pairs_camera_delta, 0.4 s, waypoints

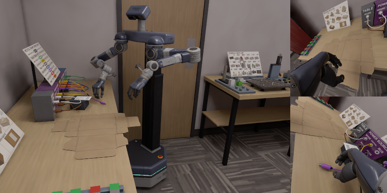R -363 1 1725, 1 97 25, -51 22 -83, 24, tips 15 27 125, 24 66 125, 6 66 126, -10 40 66, -21 40 59. L -77 2 1415, -17 87 47, 68 -24 69, 28, tips 15 -26 124, 24 -68 125, 6 -69 125, -10 -40 66, -21 -39 60. Base. Camera 667, 2 -94 -35

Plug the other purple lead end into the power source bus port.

R: position x=+18 y=+20 z=-4 rotation rx=+4.4 ry=-7.1 rz=+7.8 grip=+1 thumb thumb_x=+0 thumb_y=+0 thumb_z=+0 index index_x=+0 index_y=+0 index_z=+0 middle middle_x=+0 middle_y=+0 middle_z=+0 ring ring_x=+0 ring_y=+0 ring_z=-1 little little_x=+0 little_y=+0 little_z=-1 | L: position x=+0 y=+0 z=+0 rotation rx=+0.0 ry=+0.1 rz=+0.0 grip=+1 thumb thumb_x=+0 thumb_y=+0 thumb_z=+0 index index_x=+0 index_y=+0 index_z=+0 middle middle_x=+0 middle_y=+1 middle_z=+0 ring ring_x=+0 ring_y=+0 ring_z=+0 little little_x=+0 little_y=+0 little_z=+0 | base forward=+0 left=+0 turn_left=+0.0
